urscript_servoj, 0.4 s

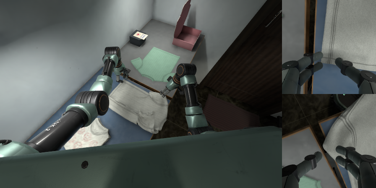R joints 10 6 101 21 -107 -119, 473 -211 829, 5 25 -97, -58 80 18, 26, tips 0 -22 145, 12 22 147, -12 21 147. L joints 46 -15 43 -4 -89 -25, 622 66 821, -1 -11 -99, -82 57 -5, 24, tips 0 21 145, 12 -20 147, -12 -20 147. Torso joints 731. Base. Camera 120 -8 1475, 49 -5 -87, -11 -99 0
servoj([0.1716, 0.1058, 1.7692, 0.3738, -1.8722, -2.0726]) # right
rq_move(202) # right
set_thumb([0.000, -0.022, 0.145]) # right
set_index([0.012, 0.022, 0.147]) # right
set_middle([-0.012, 0.021, 0.147]) # right
servoj([0.8030, -0.2559, 0.7475, -0.0661, -1.5578, -0.4291]) # left
rq_move(207) # left
set_thumb([0.000, 0.021, 0.145]) # left
set_index([0.012, -0.020, 0.147]) # left
set_middle([-0.012, -0.020, 0.147]) # left
set_torso([0.731])
set_base([0.000, 0.000, 0.0000])

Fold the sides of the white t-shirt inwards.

servoj([0.1846, 0.0563, 1.7048, 0.2796, -1.8731, -2.1744]) # right
set_thumb([0.000, -0.021, 0.145]) # right
set_index([0.012, 0.021, 0.147]) # right
servoj([0.9465, -0.2598, 0.4291, -0.0785, -1.4194, -0.3858]) # left
set_base([0.000, 0.000, -0.0001])
